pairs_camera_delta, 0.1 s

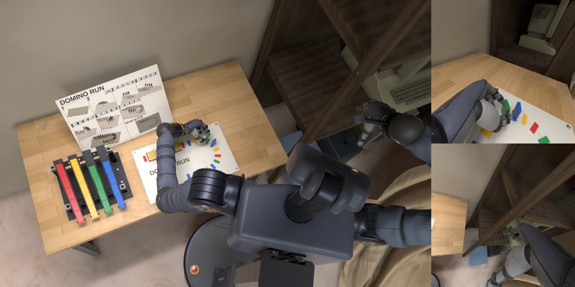R 430 -54 1028, -9 38 92, 19 -90 40, 96, tips 15 -12 123, 21 106 124, 4 106 125, -13 107 122, -28 104 102. L -40 -31 1559, 59 54 60, -38 84 -39, 11, tips 15 -29 124, 15 -63 126, 6 -45 62, -10 -43 56, -22 -42 51. Base. Camera 1470, 9 -38 -92

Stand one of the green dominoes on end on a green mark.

R: position x=+0 y=+0 z=+0 thumb thumb_x=+0 thumb_y=+0 thumb_z=+0 | L: position x=+3 y=+3 z=+7 rotation rx=+0.2 ry=-0.2 rz=-0.2 grip=-11 thumb thumb_x=+1 thumb_y=-10 thumb_z=-3 index index_x=+2 index_y=+12 index_z=-3 middle middle_x=+0 middle_y=+0 middle_z=+1 ring ring_x=+0 ring_y=+0 ring_z=+0 little little_x=+0 little_y=+0 little_z=+0 | base forward=+0 left=+0 turn_left=+0.0
